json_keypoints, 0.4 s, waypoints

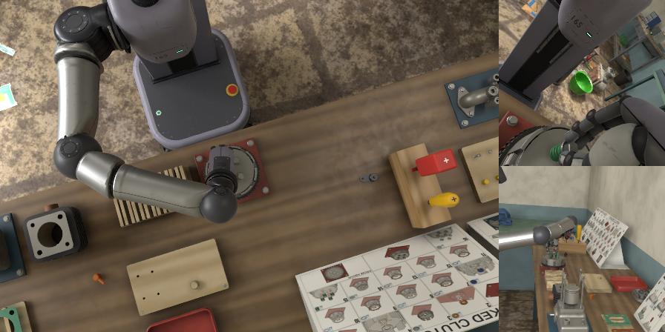R 416 34 118, 0 0 -100, -95 32 0, 9, tips 12 27 105, 20 47 106, 5 50 106, -8 34 55. Base. Camera 548 61 1122, -11 3 -99, 31 95 0
{"arm": {"points": [415.8, 33.9, 238.2, 429.8, 28.9, 118.2, 402.2, 38.3, 118.1], "thumb": [12.3, 27.0, 104.7], "index": [20.0, 47.4, 105.7], "middle": [5.5, 50.2, 105.5], "ring": [-8.2, 34.1, 55.1]}, "base": [0.0, 0.0, 0.000]}

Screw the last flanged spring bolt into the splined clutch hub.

{"arm": {"points": [416.3, 34.3, 238.1, 424.1, 27.7, 118.1, 408.4, 40.1, 118.0], "thumb": [13.4, 38.6, 101.2], "index": [19.0, 43.1, 103.6], "middle": [4.6, 44.1, 102.5], "ring": [-8.2, 34.1, 51.8]}, "base": [0.0, 0.2, 0.000]}
